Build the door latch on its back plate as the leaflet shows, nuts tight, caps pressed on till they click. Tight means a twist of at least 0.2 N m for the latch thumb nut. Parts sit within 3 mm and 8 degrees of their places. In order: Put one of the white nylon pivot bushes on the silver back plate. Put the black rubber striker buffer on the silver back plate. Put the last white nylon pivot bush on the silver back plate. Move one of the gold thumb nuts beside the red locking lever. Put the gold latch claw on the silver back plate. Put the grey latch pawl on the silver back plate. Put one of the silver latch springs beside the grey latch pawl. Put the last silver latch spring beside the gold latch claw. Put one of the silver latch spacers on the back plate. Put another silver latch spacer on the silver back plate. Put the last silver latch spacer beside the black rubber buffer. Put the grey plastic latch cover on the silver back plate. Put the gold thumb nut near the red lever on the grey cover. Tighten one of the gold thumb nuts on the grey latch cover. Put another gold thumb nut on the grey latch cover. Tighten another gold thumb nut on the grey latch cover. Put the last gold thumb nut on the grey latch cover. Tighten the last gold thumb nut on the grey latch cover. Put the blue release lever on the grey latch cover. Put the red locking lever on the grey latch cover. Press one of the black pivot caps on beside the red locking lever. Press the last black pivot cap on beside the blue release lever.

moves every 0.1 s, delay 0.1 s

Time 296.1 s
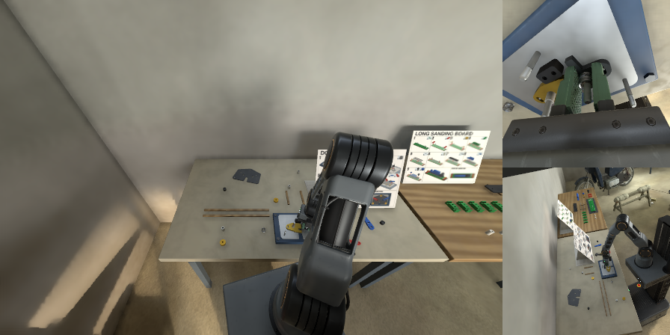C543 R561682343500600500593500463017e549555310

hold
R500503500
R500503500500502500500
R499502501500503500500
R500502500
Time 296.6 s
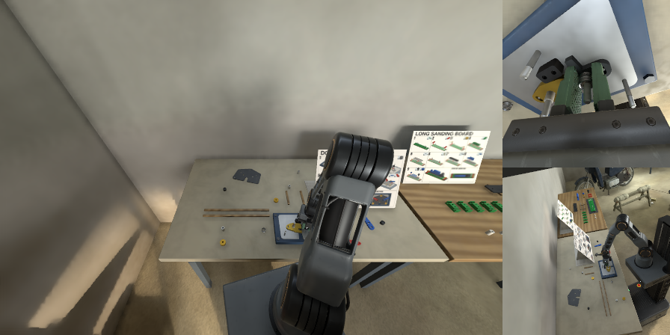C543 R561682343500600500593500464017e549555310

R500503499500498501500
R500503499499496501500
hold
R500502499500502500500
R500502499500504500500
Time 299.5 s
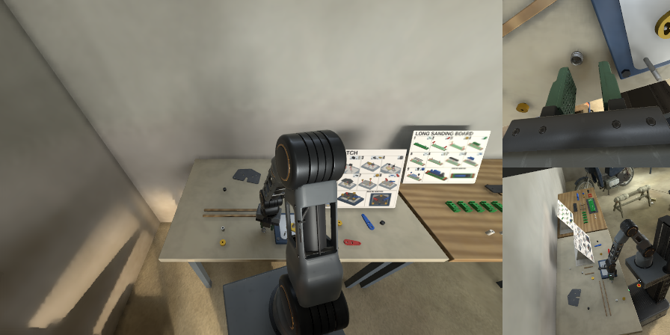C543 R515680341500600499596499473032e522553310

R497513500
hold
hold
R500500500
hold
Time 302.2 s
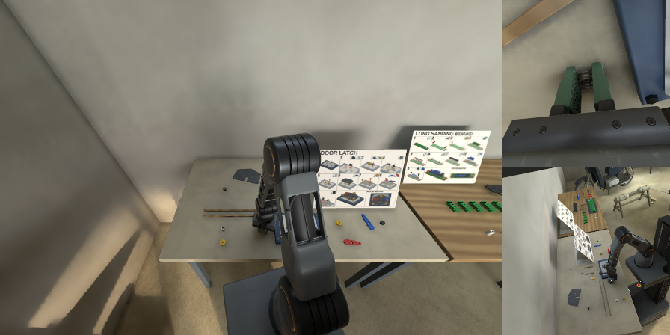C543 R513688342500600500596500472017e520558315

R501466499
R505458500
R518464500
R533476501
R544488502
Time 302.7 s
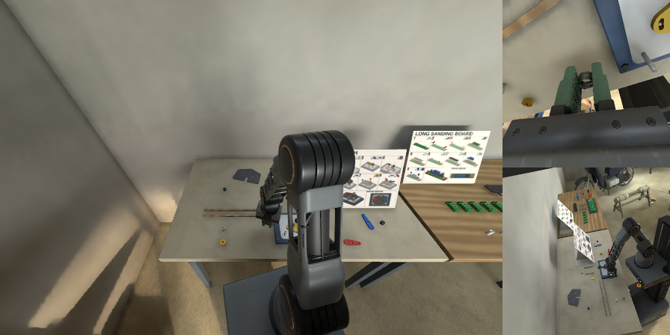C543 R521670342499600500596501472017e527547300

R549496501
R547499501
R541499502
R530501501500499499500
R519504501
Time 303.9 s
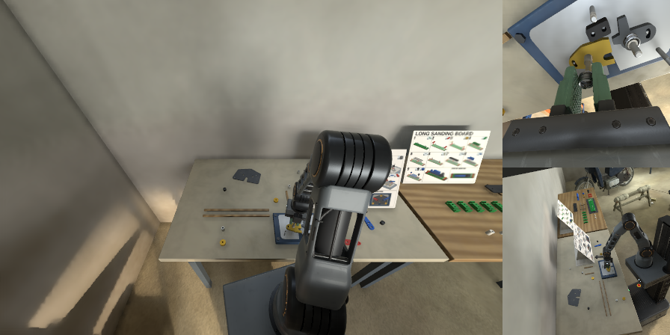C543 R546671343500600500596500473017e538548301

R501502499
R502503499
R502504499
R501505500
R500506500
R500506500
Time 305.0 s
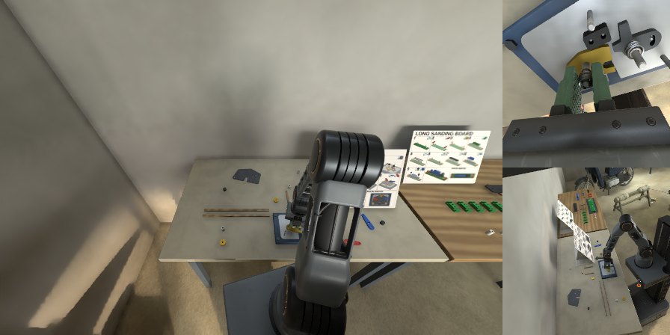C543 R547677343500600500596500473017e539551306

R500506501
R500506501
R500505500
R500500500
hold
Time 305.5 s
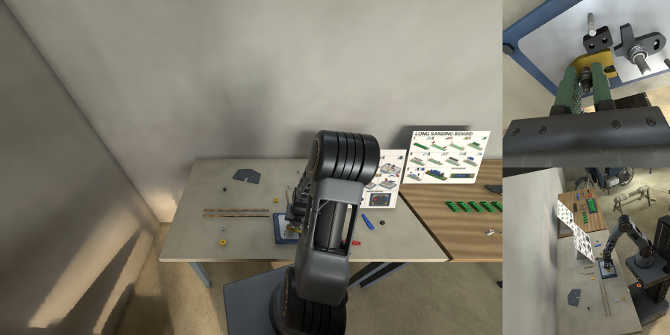C543 R547679343500600500596500473017e540552308

hold
hold
hold
hold
hold
hold
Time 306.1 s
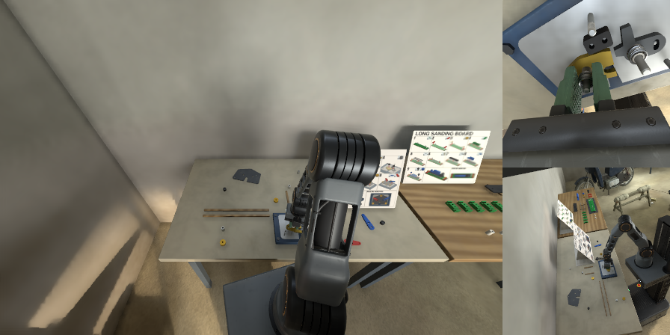C543 R547678343500600500596500473017e540552308

R500499499
hold
R500501500
R500504500
R500505500
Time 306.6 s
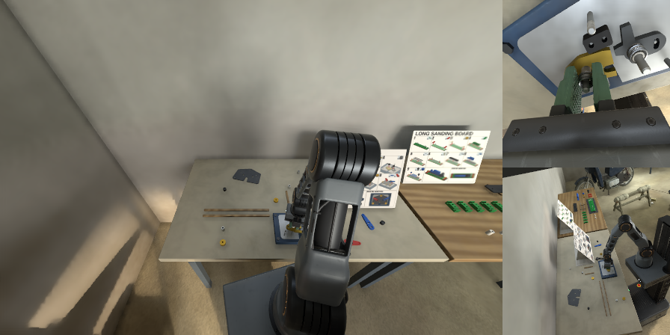C543 R547679343500600500596500473017e540552308

R500506500
R499506501
R499505501
R500504500
hold
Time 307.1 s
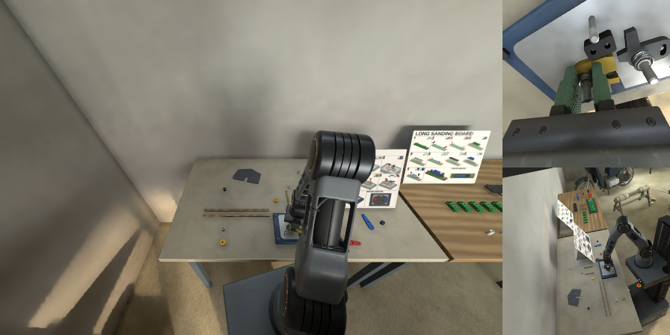C543 R546682343500600500596500473017e540554311

hold
R500500500
hold
hold
hold
R500500500500500500515
R500500500500500500507
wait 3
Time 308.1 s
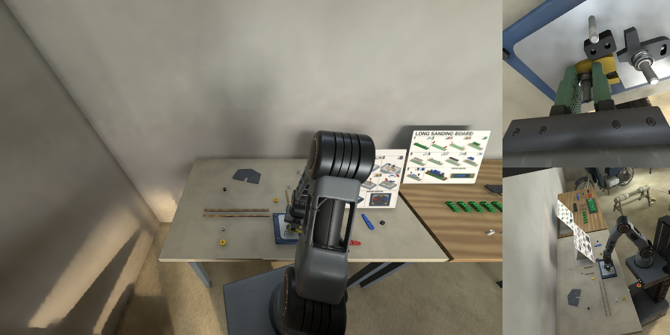C543 R546682343500600500596500473025e540554311

hold
R500497500
R501490500
R500481499
R497472499
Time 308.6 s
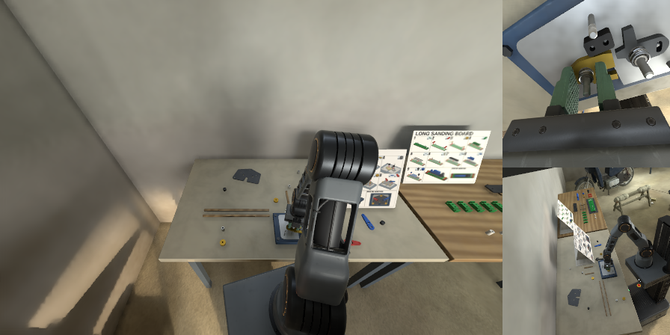C543 R546677343500600500596500473024e539551306

R488470499500499500506
R469481499499498500500
R453495499499496500500
R446502501500494500500
R444505501500494501500
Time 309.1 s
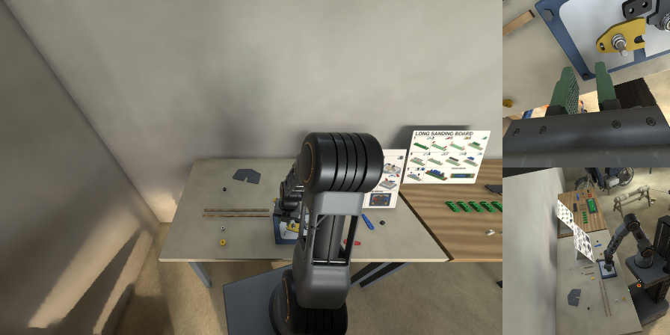C543 R528669343501600500598499479031e530547299

R445507502500494501500
R446509503500493501500
R447510502500493501500
R447511500500494501500
R447513499500494501500
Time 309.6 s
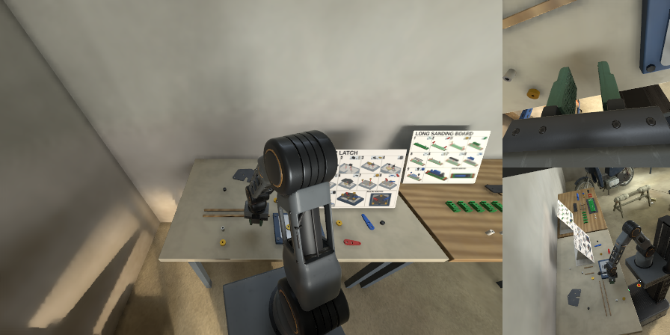C543 R499674343500600500600500490030e516551304

R447513499500493501500
R445511500500494501500
R446510500500495501500
R456510499500496500500
R470510499
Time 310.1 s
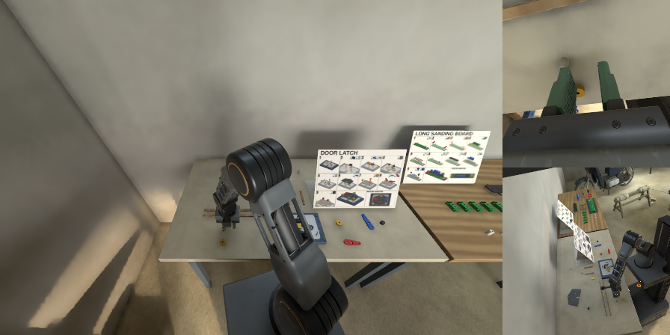C543 R471680343500600500600500501030e500559307

R483508500
R491506501
R496503501500500501500
hold
hold
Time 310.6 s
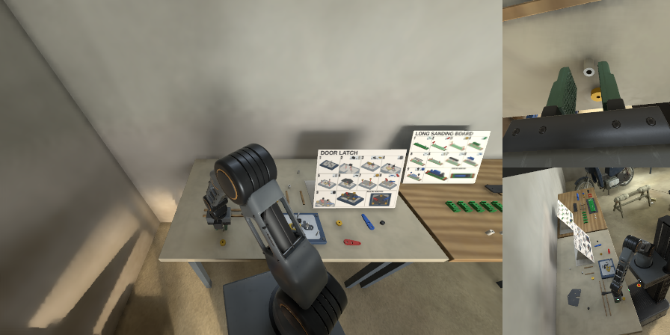C543 R466682343500600500600500501030e496561308

R501501500
R501503499
R502505499
R502506499
R502506500
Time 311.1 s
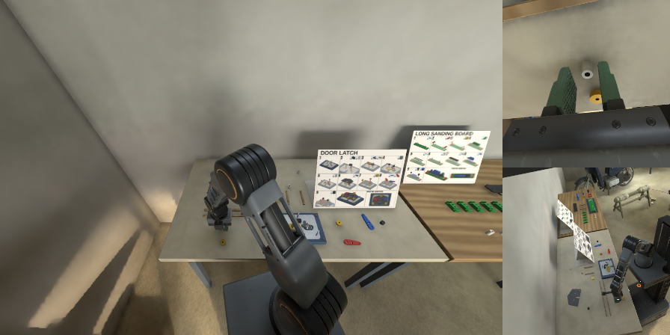C543 R467684343500600500600500501030e496562309

R501506500
R500505500
R500505500
R500506500
R500506500
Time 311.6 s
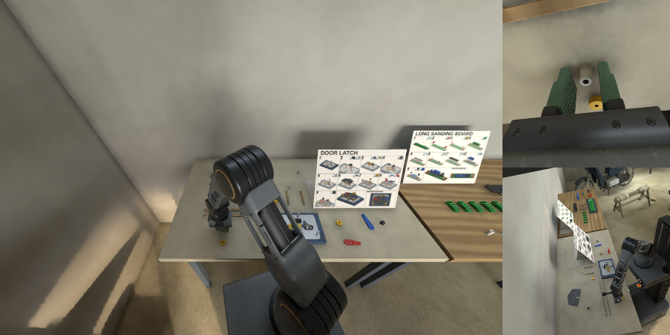C543 R467687343500600500600500501030e495564310

R500504500
hold
hold
R500500500500500500470
hold
hold
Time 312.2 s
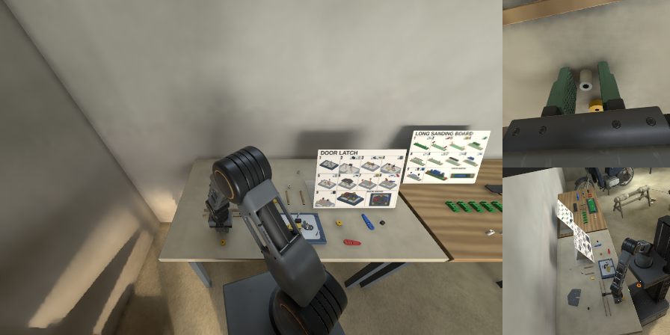C543 R467688343500600500600500501025e494565311

hold
hold
hold
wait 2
R499489500
R501477500
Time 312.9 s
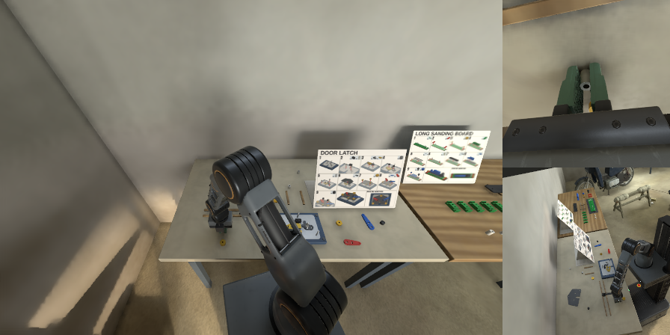C543 R467688343500600500600500501013e495564310

R515473499
R531473497
R544477495
R552482493
R554488492500499500500
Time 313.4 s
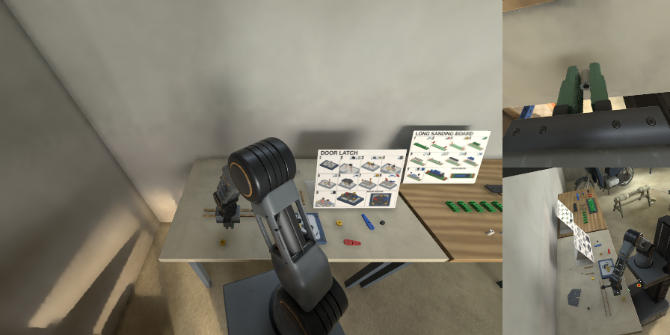C543 R481674341499600500600501501013e509552302

R554491493
R554491493
R553491494
R554493493500499499500
R554496492
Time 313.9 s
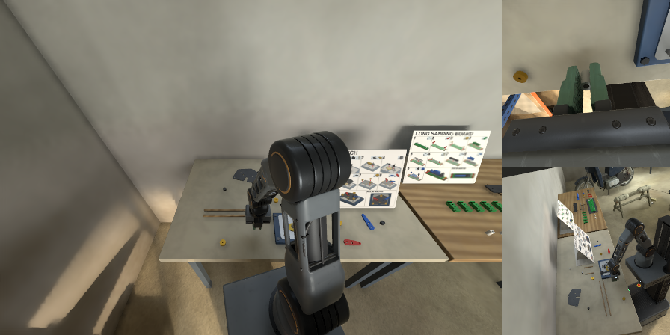C543 R511669337498600500600502502013e525545295

R550498493
R545500495
R534502496
R522504498
R510506499
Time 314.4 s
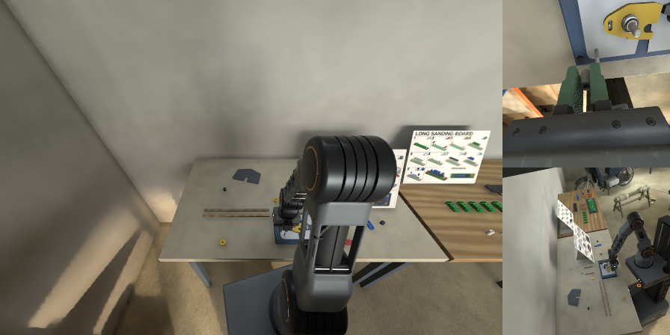C543 R534668334499600500600501503013e533544293

R503507500
R501505500
hold
hold
hold
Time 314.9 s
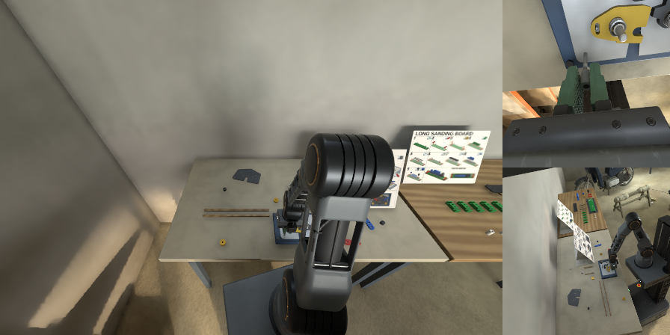C543 R536671334499600500600501503013e534545296

hold
R499502500
R499504500
R499505500
R500505500
R500505499
R500505500
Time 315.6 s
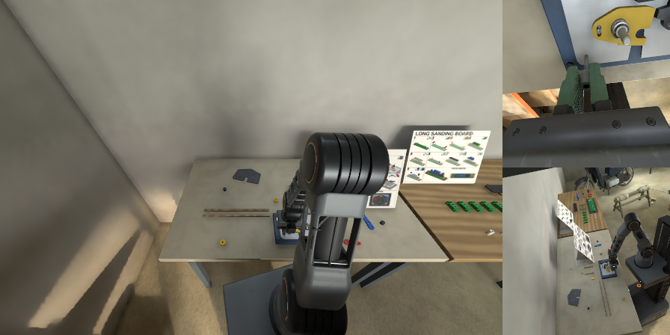C543 R536673334499600500600501503013e534546298

R500505500
R500505499
R500505499
R500506499
R500506499
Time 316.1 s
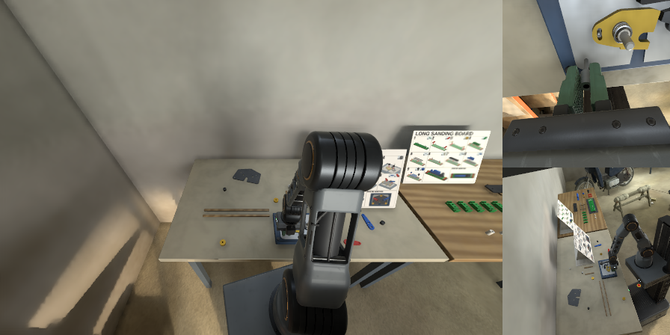C543 R536676334499600501600501503013e534548301

R500506499
R500506499
R500506499
R500505498
R500505498
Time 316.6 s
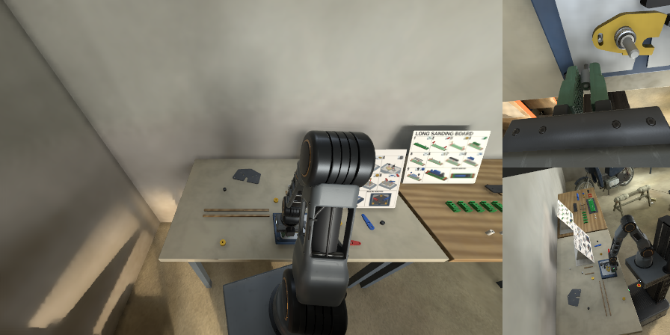C543 R536679334499600501600501503013e534550305

R500506498
R500506498
R500506498
hold
R500502498
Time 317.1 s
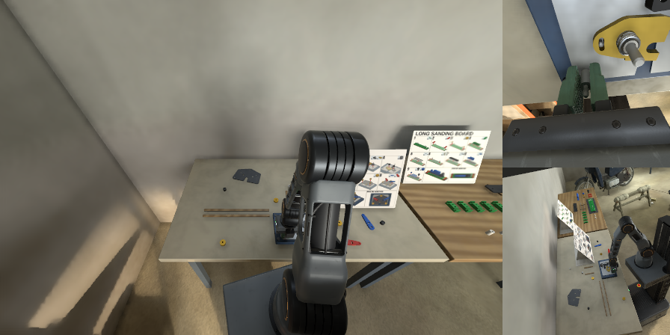C543 R536682334499600501600501503013e534551307

hold
hold
R500500500500500500500
hold
hold
hold
R500500500500500500515
R500500500500500500507
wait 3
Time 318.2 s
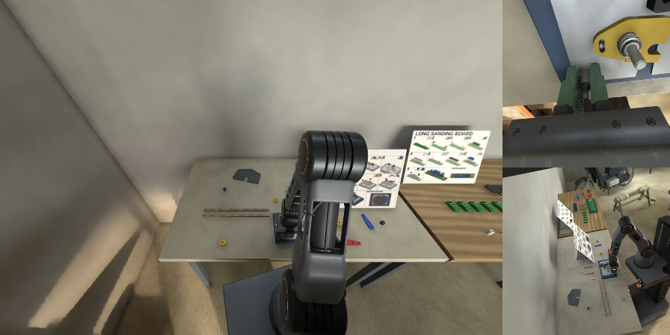C543 R536682334499600501600501503018e534551308

hold
hold
R500494500
R501486501
R501477502499500500500
R501470503499500500510
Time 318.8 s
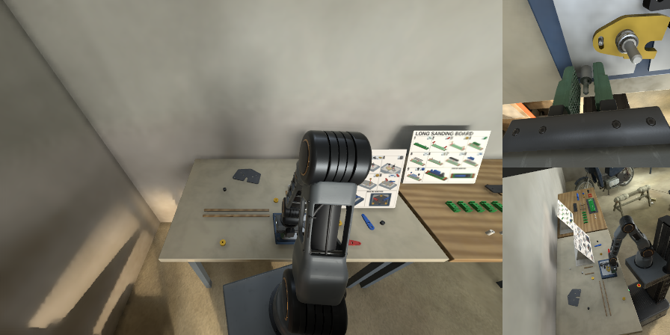C543 R536678334499600500600501503020e534548302

R504473515500501500500
R508482533500504500500
R510492546500506500500
R510498550500507500500
R510502550500508500500
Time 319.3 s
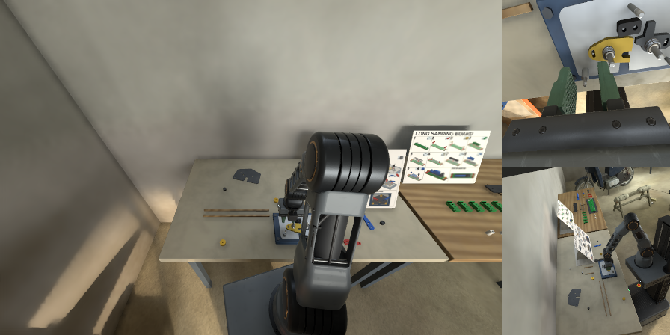C543 R539668349499600500600501496030e535549303

R511504550500508500500
R511506551500508500500
R511509550500508499500
R512512550501508499500
R512514550501508500500
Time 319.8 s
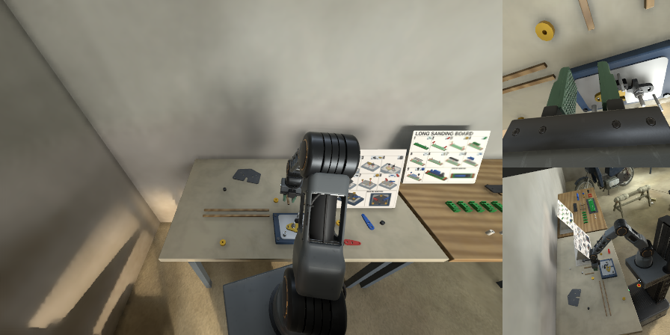C543 R545671377500600499598500481030e538562321

R512514550501508500500
R513515549501507500500
R511514541501505500500
R507513531501503500500
R504511521
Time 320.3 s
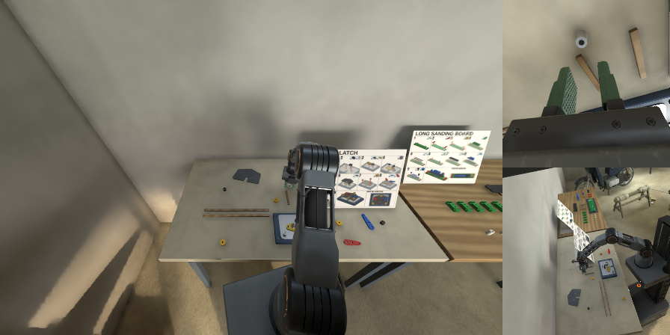C543 R551679402500600500595500469030e542581335

R503509511
R502505504500500500500
hold
hold
hold
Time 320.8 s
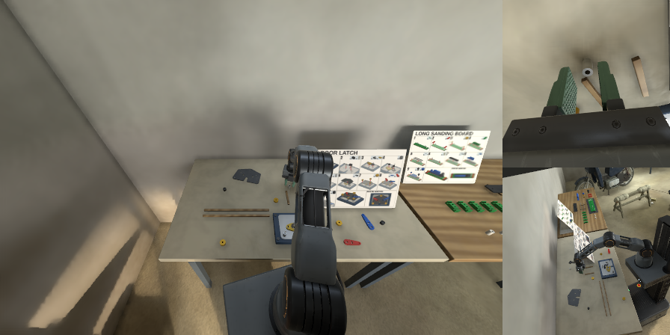C543 R553682407500600500595500468030e542585337

R500502500
R500504499
R500505498
R500506498
R500506499
R500505500
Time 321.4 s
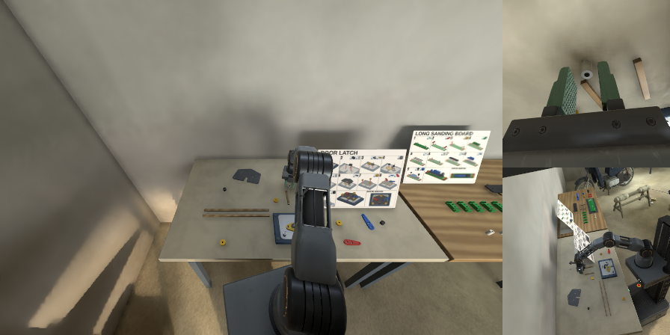C543 R553684406500600500595500468030e542586337

R500505500
R500505500
R500506500
R500506500
R499504500
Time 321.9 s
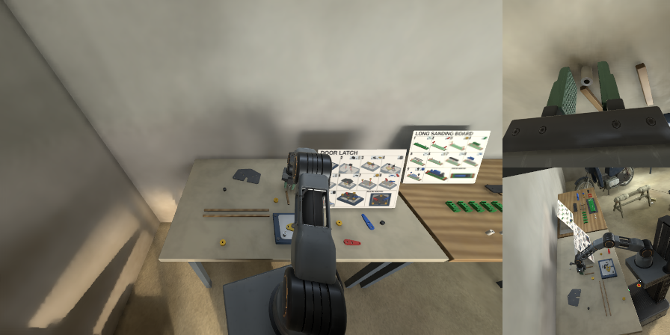C543 R553687406500600500595500468030e542588338

hold
R500500500
R500500500500501500470
hold
R500500500
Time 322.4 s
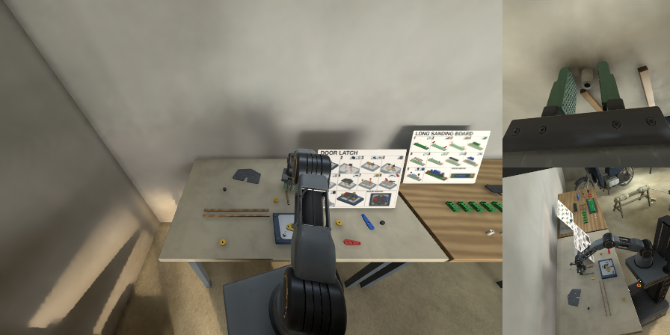C543 R552688406500600500595500468030e542588338

hold
hold
hold
hold
hold
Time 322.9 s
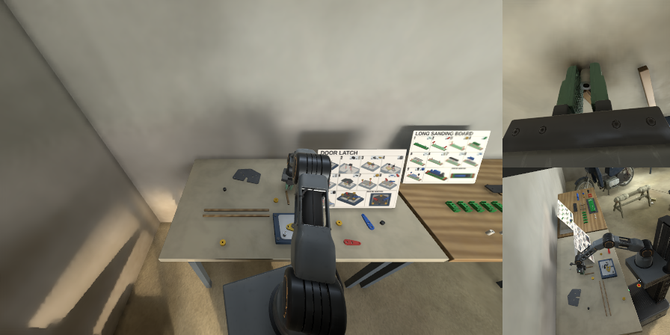C543 R553688406500600500595500468013e542588338

hold
hold
R500490500
R500478499
R500467494500498500500
R502463488500497500500
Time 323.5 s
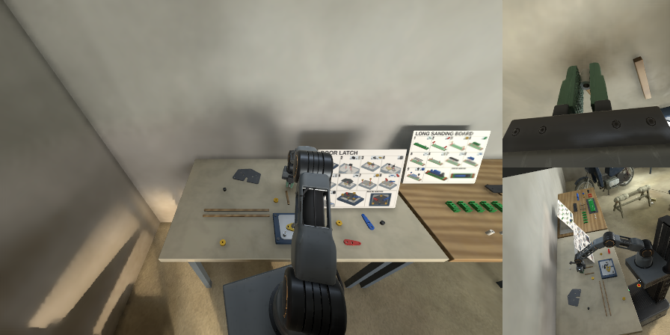C543 R552679405500600500595500469013e542582335

R507468473500495500500
R510478458500493500500
R513487451500493500500
R514493448499492500500
R515497446499492500500
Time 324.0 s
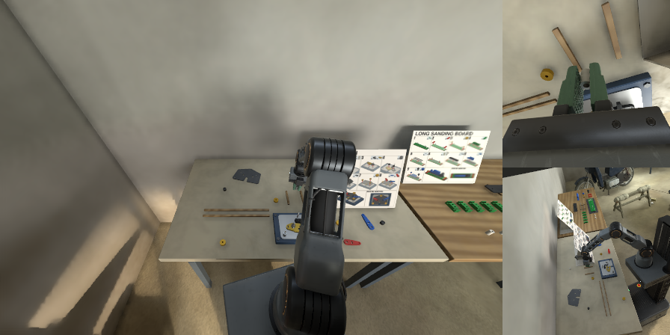C543 R558668383500600501598501481013e544563320

R514499446499492500500
R513499446499492500500
R512500447499493500500
R514500448500493499500
R515501449500493499500
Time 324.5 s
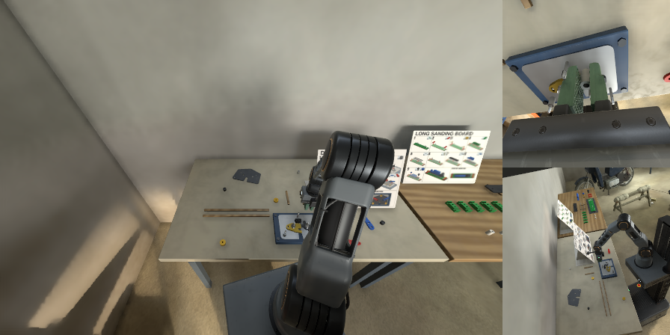C543 R566668354500600501600500495013e547551305

R513501452499495500500
R511501456
R508503468
R505505481
R502507492
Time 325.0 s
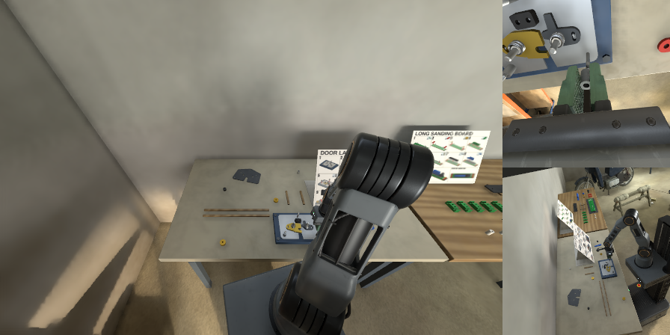C543 R571669334500600500600500499013e548547295

R501506498500499500500
R501504499
hold
R500500500
hold
R500500501
R499500502
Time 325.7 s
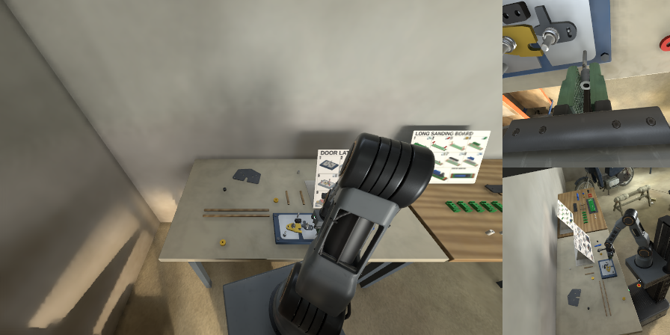C543 R571671333500600500600500500013e549548296

R499501503
R499503503
R500505502
R500506500
R500506500
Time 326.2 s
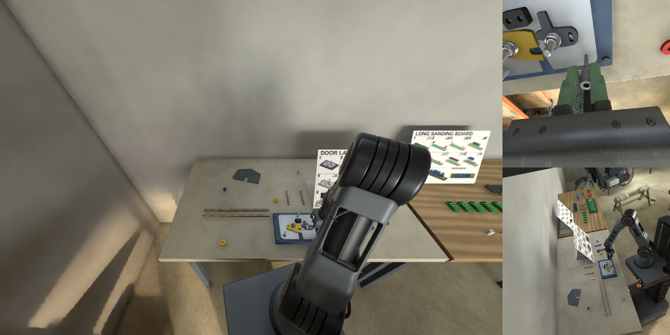C543 R571672334500600500600500500013e550549298

R500506500
R500506500
R500506500
R500506501
R500506500
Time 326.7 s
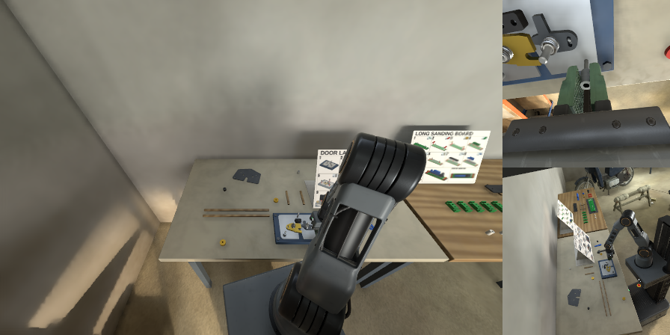C543 R571675334500600500600500500013e551550301

R500509501
R500500501
R500500500
hold
hold
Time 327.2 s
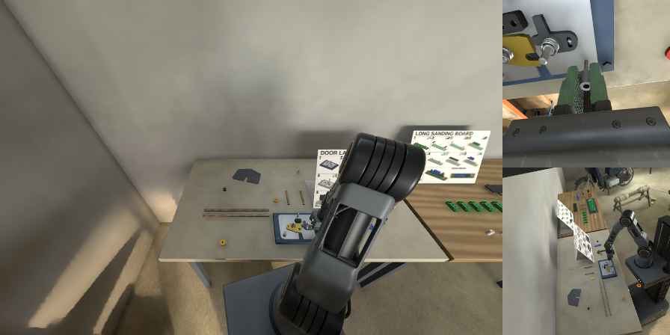C543 R571676334500600500600500500013e551550301

hold
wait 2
R500502500
R500505500
R500506500
R500505500
